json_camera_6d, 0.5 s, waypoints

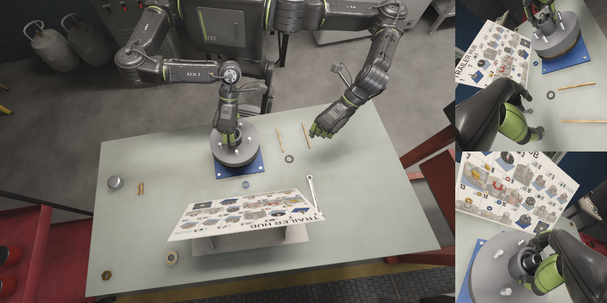R 19 -61 836, 13 40 91, -27 90 -35, 48, tips 16 17 125, 27 80 125, 5 79 126, -10 43 56, -22 42 51. L 323 -74 811, 11 40 91, 83 -54 13, 35, tips 15 -12 124, 15 -81 125, 6 -43 74, -10 -41 66, -21 -39 60. Base. Camera 1761, -11 -40 -91
{"right": {"position": [0.019, -0.061, 0.836], "rotation": [0.956, 0.197, -0.218, -0.266, 0.897, -0.354], "gripper": 0.048, "thumb": [0.016, 0.017, 0.125], "index": [0.027, 0.080, 0.125], "middle": [0.005, 0.079, 0.126], "ring": [-0.010, 0.043, 0.056], "little": [-0.022, 0.042, 0.051]}, "left": {"position": [0.323, -0.074, 0.811], "rotation": [-0.547, -0.739, 0.395, 0.830, -0.542, 0.135], "gripper": 0.035, "thumb": [0.015, -0.012, 0.124], "index": [0.015, -0.081, 0.125], "middle": [0.006, -0.043, 0.074], "ring": [-0.010, -0.041, 0.066], "little": [-0.021, -0.039, 0.060]}, "base": [0.000, 0.000, 0.000]}

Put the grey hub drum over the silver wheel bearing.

{"right": {"position": [0.018, -0.059, 0.843], "rotation": [0.955, 0.195, -0.221, -0.266, 0.895, -0.358], "gripper": 0.033, "thumb": [0.021, 0.069, 0.101], "index": [0.022, 0.050, 0.117], "middle": [0.005, 0.052, 0.115], "ring": [-0.010, 0.043, 0.056], "little": [-0.021, 0.042, 0.051]}, "left": {"position": [0.323, -0.075, 0.812], "rotation": [-0.546, -0.738, 0.396, 0.830, -0.542, 0.134], "gripper": 0.035, "thumb": [0.015, -0.012, 0.124], "index": [0.015, -0.081, 0.125], "middle": [0.006, -0.043, 0.073], "ring": [-0.010, -0.040, 0.065], "little": [-0.021, -0.039, 0.060]}, "base": [0.000, 0.000, 0.000]}
